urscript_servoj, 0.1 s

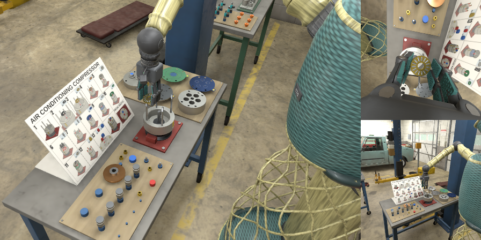R joints 117 39 46 115 99 57 4, 665 -162 221, 1 2 -100, 88 -47 1, 45. Torso joints 829. Camera 570 760 991, -2 -72 -69, -100 -3 7
servoj([2.0407, 0.6737, 0.8083, 2.0076, 1.7356, 1.0011, 0.0624])
rq_move(153)
set_torso([0.829])

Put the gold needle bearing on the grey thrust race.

servoj([2.0717, 0.7350, 0.7717, 2.0713, 1.7089, 1.0096, 0.0619])
rq_move(175)
